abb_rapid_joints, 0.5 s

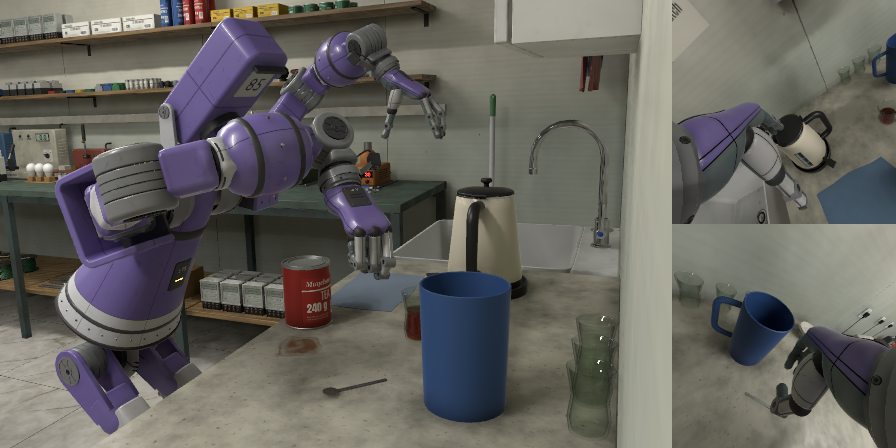R joints 141 45 -94 104 -111 100 -86, 567 -214 160, 0 0 -100, 77 -64 0, 15, tips 17 24 106, 17 65 108, 6 43 74, -10 40 66. L joints 21 128 42 101 113 -74 36, 476 267 341, 0 0 -100, -100 0 0, 96, tips 15 12 123, 21 -106 124, 4 -106 125, -13 -107 122. Torso joints 358. Camera 888 -1010 415, -42 89 -20, 91 42 -4
T_ROB_R: MoveAbsJ [140.7,44.5,-94.2,103.8,-111.5,100.2,-85.9], vmax, fine, tool0;
T_ROB_R: g_MoveTo 15.0;
T_ROB_R: Set_thumb [16.8,24.0,106.4];
T_ROB_R: Set_index [17.5,64.9,107.6];
T_ROB_R: Set_middle [6.1,43.1,74.3];
T_ROB_R: Set_ring [-10.1,40.3,66.4];
T_ROB_L: MoveAbsJ [21.3,128.5,42.0,101.5,113.0,-74.4,35.9], vmax, fine, tool0;
T_ROB_L: g_MoveTo 96.0;
T_ROB_L: Set_thumb [15.0,12.0,123.1];
T_ROB_L: Set_index [21.1,-105.7,124.2];
T_ROB_L: Set_middle [4.0,-106.2,125.3];
T_ROB_L: Set_ring [-12.6,-106.9,121.5];
Set_torso [357.7];

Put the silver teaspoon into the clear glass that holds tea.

T_ROB_R: MoveAbsJ [130.1,45.4,-98.9,106.0,-121.0,93.5,-77.9], vmax, fine, tool0;
T_ROB_R: g_MoveTo 5.8;
T_ROB_R: Set_thumb [17.5,29.8,105.4];
T_ROB_R: Set_index [17.6,62.3,106.7];
T_ROB_R: Set_middle [6.1,44.2,74.4];
T_ROB_R: Set_ring [-10.1,40.4,65.4];
T_ROB_L: MoveAbsJ [21.2,128.5,42.1,101.4,113.0,-74.4,35.9], vmax, fine, tool0;
